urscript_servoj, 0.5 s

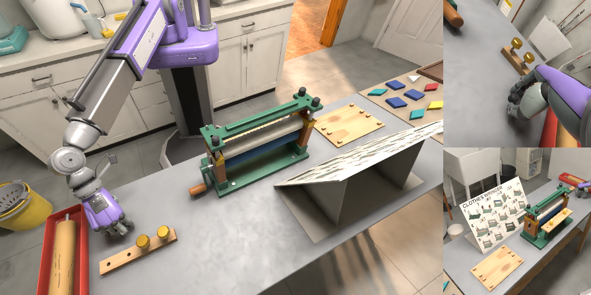R joints 14 77 197 34 -57 -66, 769 -78 20, 0 0 -100, 78 62 0, 26, tips 15 25 122, 24 65 123, 6 66 123, -9 31 78, -18 32 70. Torso joints 654. Base. Camera 991 240 586, -65 -4 -76, 2 100 -7
servoj([0.2431, 1.3439, 0.197, 0.5983, -1.0026, -1.1558])
rq_move(184)
set_thumb([0.015, 0.025, 0.122])
set_index([0.024, 0.065, 0.123])
set_middle([0.006, 0.066, 0.123])
set_ring([-0.009, 0.031, 0.078])
set_little([-0.018, 0.032, 0.070])
set_torso([0.654])
set_base([0.000, 0.000, 0.0000])

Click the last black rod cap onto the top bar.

rq_move(231)
set_thumb([0.015, 0.033, 0.122])
set_index([0.024, 0.059, 0.122])
set_middle([0.006, 0.054, 0.123])
set_ring([-0.009, 0.031, 0.077])
set_little([-0.018, 0.033, 0.070])
